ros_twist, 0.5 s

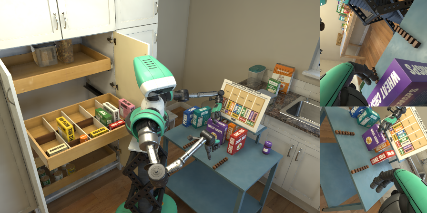R 390 -172 1141, 21 -4 -98, 16 99 -1, 61, tips 15 9 124, 23 85 126, 6 85 126, -10 40 66, -21 39 59. L 476 441 996, 40 -31 -86, 61 79 0, 66, tips 15 -7 124, 23 -87 125, 7 -87 125, -10 -41 66, -21 -39 59. Base. Camera 242 -1403 2153, -11 86 -50, 99 15 4

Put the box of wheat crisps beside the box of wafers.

right_twist: {linear: {x: 0.000, y: 0.000, z: 0.000}, angular: {x: 0.00, y: 0.00, z: 0.00}}
right_gripper: {position: 0.061}
right_thumb: {thumb_x: 0.000, thumb_y: 0.000, thumb_z: 0.000}
right_index: {index_x: 0.000, index_y: 0.000, index_z: 0.000}
right_middle: {middle_x: 0.000, middle_y: 0.000, middle_z: 0.000}
right_ring: {ring_x: 0.000, ring_y: 0.000, ring_z: 0.000}
right_little: {little_x: 0.000, little_y: 0.000, little_z: 0.000}
left_twist: {linear: {x: 0.000, y: -0.001, z: -0.049}, angular: {x: -0.01, y: 0.00, z: 0.00}}
left_gripper: {position: 0.066}
left_thumb: {thumb_x: 0.000, thumb_y: 0.000, thumb_z: 0.000}
left_index: {index_x: 0.000, index_y: 0.000, index_z: 0.000}
left_middle: {middle_x: 0.000, middle_y: 0.000, middle_z: 0.000}
left_ring: {ring_x: 0.000, ring_y: 0.000, ring_z: 0.000}
left_little: {little_x: 0.000, little_y: 0.000, little_z: 0.000}
cmd_vel: {linear: {x: 0.000, y: 0.000}, angular: {z: 0.000}}
